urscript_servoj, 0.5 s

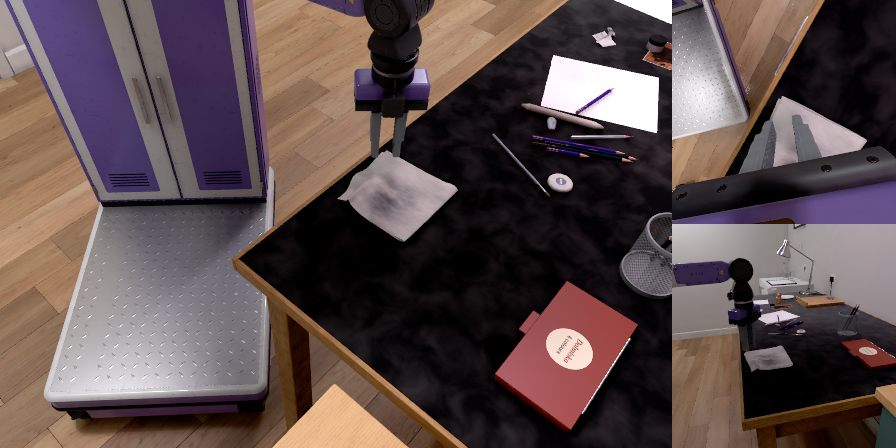R joints 32 -65 -88 96 -65 -90 53, 218 506 793, 0 1 -100, 2 100 1, 24. Torso joints 407. Camera 920 382 1436, -64 4 -77, 5 100 1
servoj([0.5577, -1.1392, -1.5380, 1.6740, -1.1328, -1.5782, 0.9263])
rq_move(198)
set_torso([0.407])

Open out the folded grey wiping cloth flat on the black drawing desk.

servoj([0.5495, -1.1769, -1.4832, 1.8380, -1.1626, -1.5925, 1.1194])
